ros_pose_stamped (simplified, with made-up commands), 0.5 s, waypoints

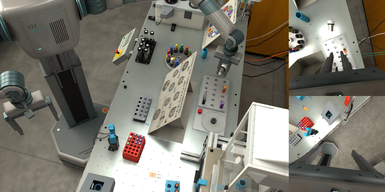R 493 -170 1304, 0 0 -100, 0 -100 0, 128. L 458 778 1051, 0 -1 -100, 82 58 0, 29. Base. Camera 1128 -26 2254, -50 24 -83, 44 90 0
right_pose: {position: {x: 0.4934, y: -0.1702, z: 1.3041}, orientation: {x: 1.000, y: 0.000, z: -0.001, w: 0.001}}
right_gripper: {position: 0.1280}
left_pose: {position: {x: 0.4580, y: 0.7778, z: 1.0509}, orientation: {x: 0.460, y: 0.888, z: -0.004, w: 0.002}}
left_gripper: {position: 0.0294}
base: {forward: 0.0000, left: 0.0000, turn_left: 0.000}

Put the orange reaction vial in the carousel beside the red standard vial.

right_pose: {position: {x: 0.4934, y: -0.1701, z: 1.3042}, orientation: {x: 1.000, y: 0.000, z: 0.000, w: 0.001}}
left_pose: {position: {x: 0.5080, y: 0.7877, z: 0.9954}, orientation: {x: 0.362, y: 0.932, z: -0.001, w: 0.002}}
